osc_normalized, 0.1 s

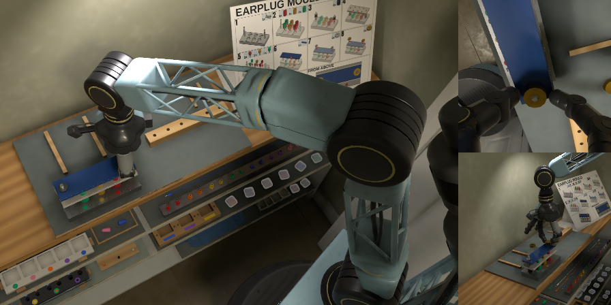R 642 178 109, 0 0 -100, 82 -58 0, 36, tips 0 -31 176, 30 124 158, 0 29 178, -30 123 159. Camera 187 508 1108, 25 -44 -86, -74 -66 12

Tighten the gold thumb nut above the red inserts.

[0.000, 0.000, 0.000, 0.000, 0.000, 0.260, 0.53, 0.000, 0.000, 0.000, 0.000, 0.000, 0.000, 0.000, 0.000, 0.000, 0.000, 0.000, 0.000]
